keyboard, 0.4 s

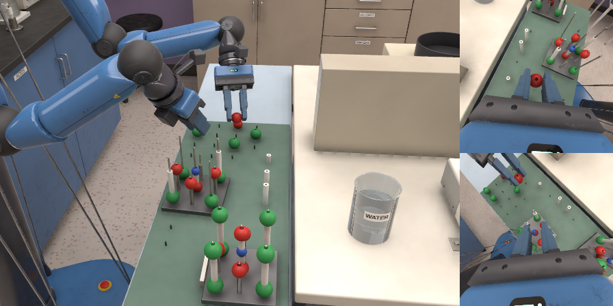R -75 496 826, 36 82 44, 78 0 -63, 23. L 8 568 988, 6 71 -70, -100 0 -9, 26. Base. Camera 714, -1 57 82, 100 2 0

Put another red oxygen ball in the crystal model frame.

R> d75 f41 w18 q3 L> a47 r14 s52 x9
